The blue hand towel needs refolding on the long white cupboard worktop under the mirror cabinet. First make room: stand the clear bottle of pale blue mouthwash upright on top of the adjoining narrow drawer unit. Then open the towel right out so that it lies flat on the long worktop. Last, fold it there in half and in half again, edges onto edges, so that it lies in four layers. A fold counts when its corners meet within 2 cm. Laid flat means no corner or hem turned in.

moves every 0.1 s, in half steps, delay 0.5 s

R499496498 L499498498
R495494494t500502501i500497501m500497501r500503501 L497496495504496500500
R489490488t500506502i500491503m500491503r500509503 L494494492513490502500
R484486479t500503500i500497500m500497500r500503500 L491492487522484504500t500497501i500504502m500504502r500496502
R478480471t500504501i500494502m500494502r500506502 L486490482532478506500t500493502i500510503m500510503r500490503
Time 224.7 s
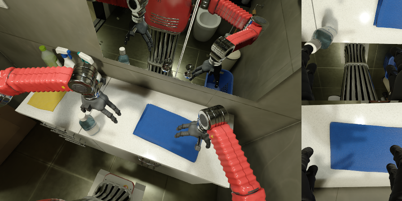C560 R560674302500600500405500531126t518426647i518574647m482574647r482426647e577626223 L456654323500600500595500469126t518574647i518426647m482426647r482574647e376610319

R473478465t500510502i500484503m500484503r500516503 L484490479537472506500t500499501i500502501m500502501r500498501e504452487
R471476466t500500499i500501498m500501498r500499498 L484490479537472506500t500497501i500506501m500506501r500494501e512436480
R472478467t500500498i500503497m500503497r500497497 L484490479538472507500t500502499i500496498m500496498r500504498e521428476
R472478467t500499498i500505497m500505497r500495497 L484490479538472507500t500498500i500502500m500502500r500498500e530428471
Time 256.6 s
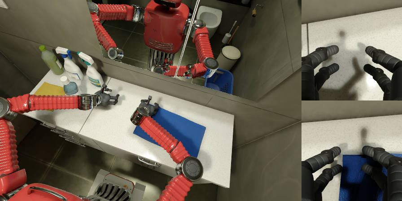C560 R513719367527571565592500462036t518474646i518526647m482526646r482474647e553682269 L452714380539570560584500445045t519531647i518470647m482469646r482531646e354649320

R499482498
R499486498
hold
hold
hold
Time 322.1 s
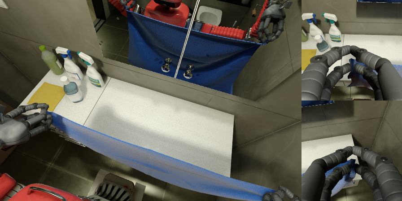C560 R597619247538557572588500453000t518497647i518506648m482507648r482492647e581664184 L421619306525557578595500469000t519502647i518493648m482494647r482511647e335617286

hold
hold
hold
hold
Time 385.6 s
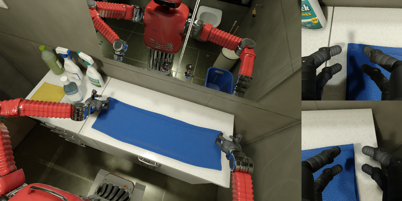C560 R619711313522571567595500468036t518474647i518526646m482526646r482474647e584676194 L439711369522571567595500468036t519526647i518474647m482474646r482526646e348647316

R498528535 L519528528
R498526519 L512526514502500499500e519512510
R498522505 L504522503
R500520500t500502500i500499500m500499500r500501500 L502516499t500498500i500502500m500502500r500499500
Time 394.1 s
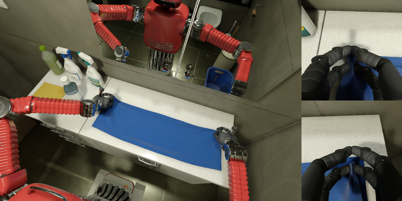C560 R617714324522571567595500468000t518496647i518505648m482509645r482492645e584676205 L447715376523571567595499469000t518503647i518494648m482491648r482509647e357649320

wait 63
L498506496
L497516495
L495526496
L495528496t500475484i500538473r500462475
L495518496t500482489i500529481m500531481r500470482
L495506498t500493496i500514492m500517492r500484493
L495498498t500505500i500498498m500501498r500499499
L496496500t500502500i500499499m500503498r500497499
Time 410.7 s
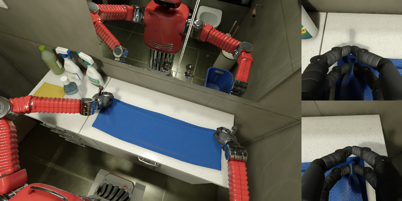C560 R617714324522571567595501468000t518496647i518505648m482509645r482492645e584677205 L446714377523571567595499469000t518503646i518494647m482491648r482508648e356649320

R501478502 L497478506
R504504512 L500504513e508498503
R507528517 L503528519
R507540519 L507540521
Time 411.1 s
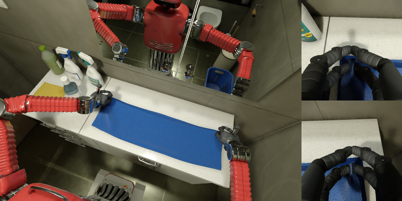C560 R617707322522571567595501468000t518496647i518505648m482509645r482492645e584675204 L445707377523571567595499468000t518503646i518494647m482491648r482508648e354646318

R504546516 L506548520501500502500
R503542514 L506542515
R505540509 L505538509
R504534507 L504532507
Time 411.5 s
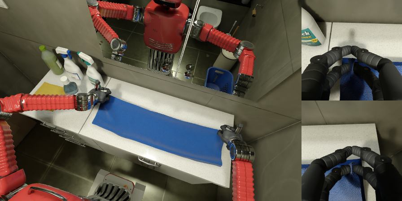C560 R617702323522571567595501468000t518496647i518505648m482509645r482492645e584674205 L444702378523571567595499469000t518503646i518494647m482491648r482508648e354644317

R501524506 L503526505
R500514504 L501514502
L499504498
hold
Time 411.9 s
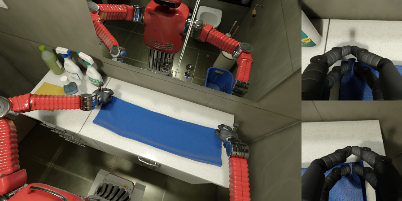C560 R618711326522571567595501468000t518496647i518505648m482509645r482492645e584676208 L446711382522571567595500469000t518503646i518494647m482491648r482508648e357648320

hold
hold
hold
hold
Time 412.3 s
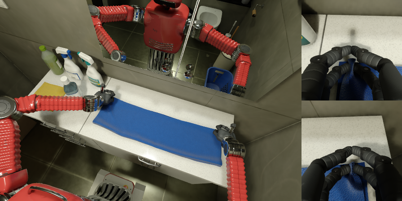C560 R619718329522571567595501468000t518496647i518505648m482509645r482492645e584678210 L447718384522571567595500469000t518503646i518494647m482491648r482508648e358652322

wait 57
R499504498 L500504500
R499510498 L500510500
R500512500e500496500 L500512500
R502506499t500525484i500462473m500469481r500531481 L498506501t500476485i500536475e502496499
R504500498t500518489i500471481m500476487r500524487 L496502500t500483490i500528483m500531482r500470482e504496500
R504498495t500506496i500488493m500488496r500512497 L496496500t500493496i500513493m500516492r500484492
Rt500494499i500505498m500501501r500498501 L493498499t500505500i500497499m500500498r500500498
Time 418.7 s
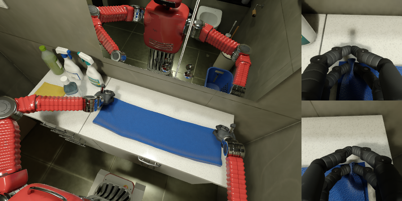C560 R619719329522571567595501468000t518496647i518505648m482509645r482492645e584678210 L447718384522571567595500469000t518503646i518494647m482491648r482508648e358652322

R503498496t500497500i500503499m500499501r500500501 L494498501t500502501i500499500m500503499r500498499
R505498497t500494501i500506500m500502501r500497501 L496496500t500505500i500496500m500500498r500501498
R507496496t500497501 L496496500t500502500i500498500r500499498
Rt500494500i500506500m500505500r500496500 L494496501t500505500i500495500m500497498r500502498
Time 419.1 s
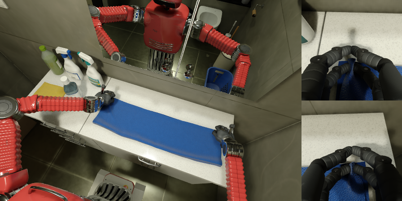C560 R619721329522571567595501468000t518496647i518505648m482509645r482491645e584677210 L447720384522571567595500468000t518504646i518494647m482491648r482508648e359652322

R503496496t500499500i500501500m500501500r500499500 Lt500502500i500498500m500500499r500500499
R504496495t500497500i500504500m500503500r500497500 L495496498t500504500i500496500m500496499r500503499
R504496495t500499500i500502500m500501500r500499500 L495494498t500502500i500498500m500498500r500501500
R501488493t500495500i500505500m500504500r500496500 L494488497t500505500i500495500m500495501r500505500
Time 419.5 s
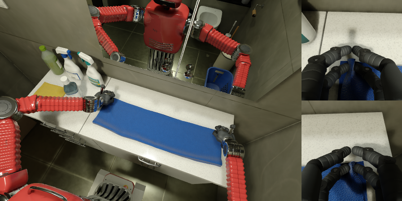C560 R620721328522571567595500468000t518492646i518508646m482511647r482489647e584677210 L446721385522571567595500469000t518507647i518492647m482490648r482511648e358653322

R499480489t500493500i500507500m500507500r500493500 L494480492t500507500i500492500m500493501r500507500
R495466482t500490500i500510500m500510500r500490500 L493466481t500510500i500490500m500490501r500509501
R491456473t500492500i500509500m500509500 L490456472t500509500i500490500m500490500r500509501
R487456462 L487456462t500506500
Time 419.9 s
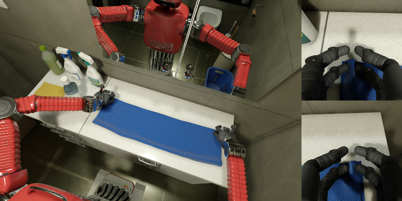C560 R621721328522571567595501468010t518487647i518513647m482514647r482486647e584677210 L445721385522571567595500469008t518512647i518488647m482488646r482513646e357653322

R486462455t500498500 L486464455m500497500
R489474465 L489476465m500499500
R492484477 L493486479e491486491
L497494490
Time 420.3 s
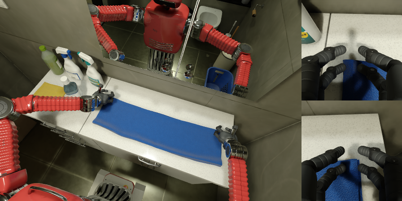C560 R621718326522571567595501468025t518479647i518520647m482520647r482479647e584677208 L443717383522571567595500469023t518520647i518481647m482481647r482520646e355651321

hold
L499496498
hold
R496498497
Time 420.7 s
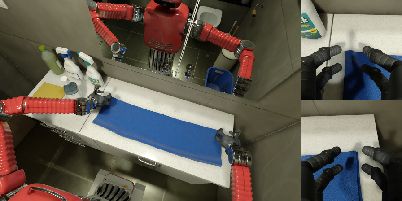C560 R619710318522571567595500468036t518474647i518526647m482526647r482475647e584675200 L441710376522570567595500469035t518526647i518474647m482474647r482526647e350648318

R482498500500498500500 L497496499500506500500
R461498502500496500500 L496498500500512500500t500501500i500499500m500499500
R430496505499494498500 L492500502498522501500
R403496508499492498500t500499500r500499500 L491502505496530502500r500501500
R387496512500492500500 L488500506498536501500
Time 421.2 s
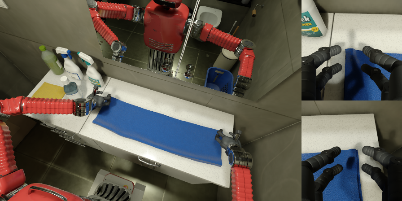C560 R618710317522571567595500468036t518474647i518526647m482526647r482475647e584676199 L440710375522571567595500469036t518526647i518474647m482474647r482526647e350646317

R382498512500490500500 L488500506498538501500t500501500i500499500m500499500r500501500
R378500512498490501500 L488500506498540501500
R380498513498490501500e501492524 L488500508498538501500r500501500
R379500513498490501500 L488502508498538501500
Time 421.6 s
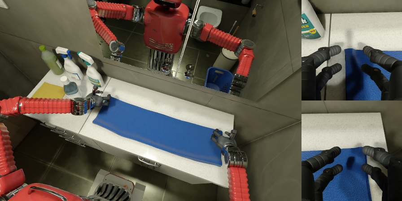C560 R610710318521571567596500471036t518474647i518526647m482526647r482475647e584676198 L440710375528571565592500460037t518526647i518474647m482474647r482526647e347648316

R378498512500490500500i500501500m500501500 L488500508498538501500
R378500512498490501500 L490500507498532501500
R380498513498488501500 L493498504499526503500
R380498513498488501500e495492559 L496500500499516503500
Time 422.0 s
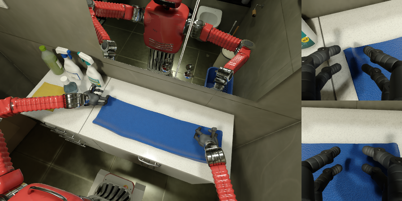C560 R586710320517571568597499477037t518473647i518526647m482526647r482474647e584676199 L438711376543573554578500437039t518527647i518473647m482473647r482527647e339651313

R381498510501490502500e489488566 Le500498500
R379498511500490500500e483486576 L499498498500502500500
R382498512498490501500r500499500
R380498513498490501500
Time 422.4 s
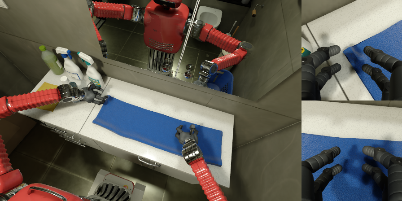C560 R563710323512572569599499483037t518473647i518526647m482526647r482474647e584675208 L436711378554574541561500421039t518527647i518473647m482473647r482527647e335655312

R376500513500490500500
R379498511500490500500
R377498510498490501500e449490596
R379498511500490500500e442488593
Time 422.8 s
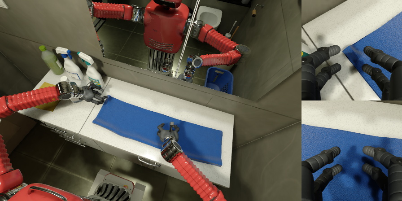C560 R534711326506572569600499492037t518473647i518527647m482527647r482474647e582673222 L436712378557574535553500415039t518527647i518473647m482473647r482527647e335655312

R378498512500490500500t500499500i500501500e433490593
R378498512500490500500e426488588
R382498512498490501500
R378498512498490501500
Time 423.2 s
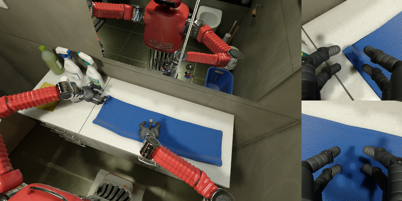C560 R508711329501573568600499499038t518473647i518527647m482527647r482473647e574672242 L436712378557575535553500415039t518527647i518473647m482473647r482527647e335655312

R379500511500490500500
R380498513500490500500
R379496511500490500500m500501500r500499500
R381498510501490502500 L499494498
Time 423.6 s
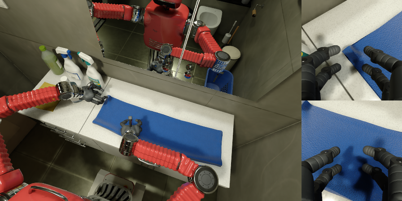C560 R482711332497573568600499506039t518473647i518527647m482527647r482473647e560669262 L436712378557575535553500415039t518527647i518473647m482473647r482527647e334656312

R392498509501490502500
R418498507500492500500e428494526
R444496504500494500500
R473496500
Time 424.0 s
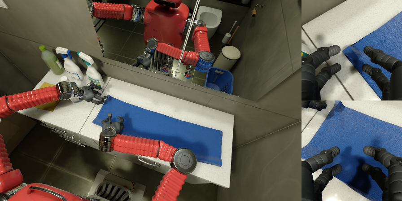C560 R456712335492574567599499513039t518473647i518528647m482527647r482473647e541668277 L436712378557575535553500415039t518527647i518473647m482473647r482527647e335655312

hold
R499498498
hold
hold
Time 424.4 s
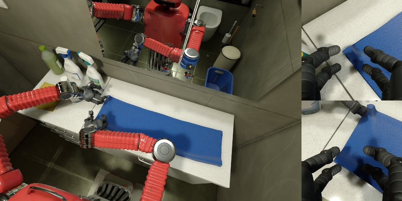C560 R436712337488575566598500519039t518473647i518528647m482527647r482472647e522668286 L436712378557575535553500415039t518527647i518473647m482473647r482527647e335655312

hold
R501502511501500497500 L509504504499500498500
R499506525502500495500 L518512513495500496500
R498512544501500493500 L529524521493500495500
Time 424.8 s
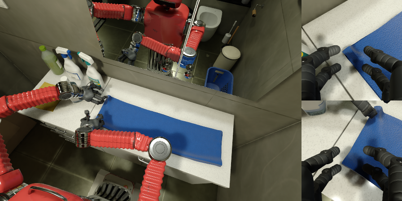C560 R431712338486574565598500520039t518473647i518528647m482528647r482472647e519668287 L436712378557574535552500415039t518527647i518473647m482473647r482527647e335655312

R496516554503500492500 L533530524490500494500
R497520547503500492500 L524528517
R497522533503500494500 L513526507496500497500
R499522516 L504524500
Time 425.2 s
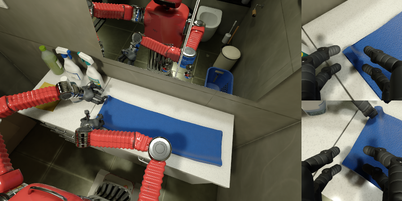C560 R430712338486574565598500520039t518473647i518528647m482528647r482472647e519668287 L436712378557574535553500415039t518527647i518473647m482473647r482527647e335656313

R500524504 L500522500
R499522498500500500500 L499516498
R498520496t500501500i500499500m500499500r500501500 L499508498t500498500i500502500m500502500r500497500
R499514498 Lt500497499i500504499m500503499r500496499
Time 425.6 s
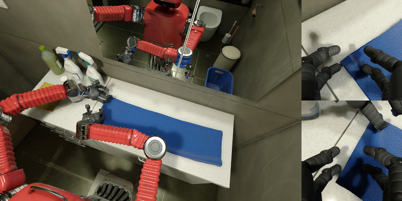C560 R430716349491574566598494520039t518473647i518528647m482528647r482472647e514669288 L442718383560574530552492415039t518527647i518473647m482473647r482527647e342660317

R502506499t500502500i500498500m500497500r500503500 L501500497t500492498i500511497m500511497r500488497
Rt500502499i500497499m500496499r500504499 L502500495t500484495i500522493m500523493r500477492
R504504500t500508498i500490498m500488497r500512497 Lt500483495i500523492m500524492r500475491
Rt500515495i500479493m500477492r500523492 L499498498t500480492i500527488m500527488r500471487
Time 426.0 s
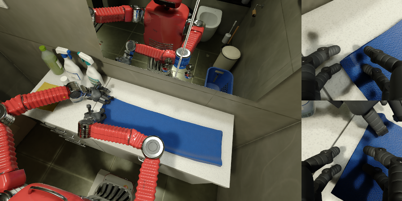C560 R430722351492574567598492520039t518473647i518528647m482528647r482472647e513672288 L443723383560574530552492415039t518527647i518473647m482473647r482527647e342662318

R502502499t500516495i500477492m500475491r500524492 L499498498t500507504i500490505m500490505r500509504
R501500497t500519492i500474488m500470486r500526488 Lt500510505i500488507m500491505r500507504
Rt500512496i500484494m500478491r500516494 L502496499t500504502i500495504m500499502r500499501
R501498497t500491506i500513508m500509504r500489506 L503498496t500502502i500496503m500497502r500503502
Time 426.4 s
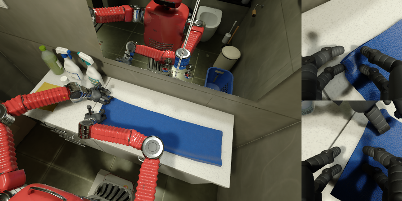C560 R430723351492574567598492520036t518474647i518526647m482526647r482473647e513673288 L444724383560574530552491415020t518519645i518483644m482483644r482518644e343662319

Rt500493504i500509506m500502502r500495504 Lt500497501i500500502m500502502r500499502
R502498499t500503500i500496500m500490497r500507499 L501498497i500500502m500502502r500499502
R504500500t500500501i500502502m500501502r500498502 L503500496t500495500i500503500m500504500r500497501
Rt500502501i500502502m500500502r500499502 Lt500495500i500506500m500506500r500496500
